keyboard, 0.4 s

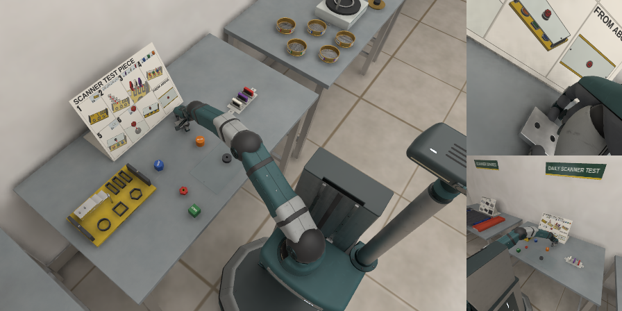R -167 1306 978, 0 100 -1, -55 0 84, 22, tips 17 21 106, 17 72 107, 6 44 65. Base. Camera 1301, 4 85 53, 100 -5 0

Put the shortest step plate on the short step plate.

> r9 x15 middle 0 1 -1
